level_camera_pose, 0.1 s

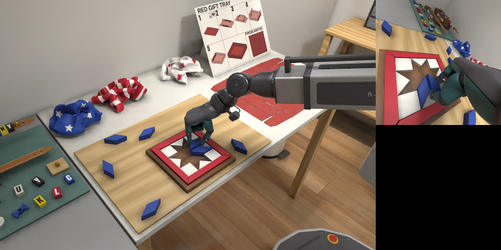R 51 644 697, -3 99 -10, -100 -2 7, 8, tips 17 26 122, 15 65 123, 7 33 72, -8 29 66, -17 31 59. Base. Camera 1492, 3 64 77, 100 -4 0
R513661424497599490400498507008t500500500i500500500m500500500r500500500l500500500 B500500500

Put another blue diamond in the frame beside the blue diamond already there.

R513661424500600496400500507000t501507498i501495499r500500499l501500501
